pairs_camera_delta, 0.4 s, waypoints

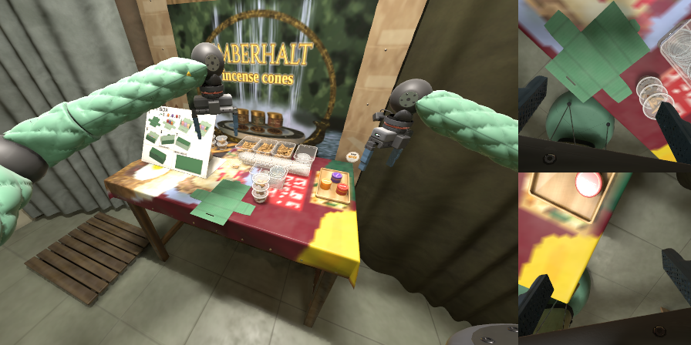R 388 -27 597, -6 83 55, 95 -12 29, 110. L -140 -132 616, 0 82 57, 97 -13 19, 110. Camera 512, 0 -82 -57

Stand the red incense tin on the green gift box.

R: position x=-38 y=+28 z=+112 rotation rx=+1.5 ry=-5.9 rz=-8.6 | L: position x=+0 y=-1 z=+0 rotation rx=+0.1 ry=+0.0 rz=-0.1
